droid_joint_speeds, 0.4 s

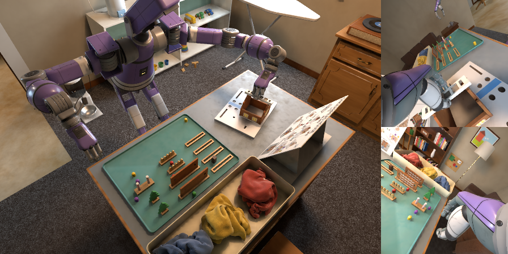R joints 106 93 -63 105 -90 68 -173, 464 -449 1055, 0 0 -100, 100 10 0, 32, tips 15 23 124, 21 70 126, 4 70 125, -13 71 122. L joints 108 56 -70 54 116 -86 -82, 574 376 973, 8 -1 -100, -22 98 -2, 19, tips 14 -29 125, 23 -64 125, 7 -63 126, -10 -43 56. Torso joints 404. Base. Camera 1111 -478 1816, -52 40 -76, 61 79 -1

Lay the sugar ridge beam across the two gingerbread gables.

[0.00, 0.00, 0.00, 0.00, 0.00, 0.00, 0.00, 0.66, 0.000, 0.000, 0.000, 0.000, 0.000, 0.000, 0.000, 0.000, 0.000, 0.000, 0.000, 0.000, -0.02, 0.02, 0.01, 0.02, 0.01, 0.02, -0.01, 0.95, 0.000, 0.000, 0.000, 0.000, 0.000, 0.000, 0.000, 0.000, 0.000, 0.000, 0.000, 0.000, 0.000, 0.000, 0.000, 0.000]
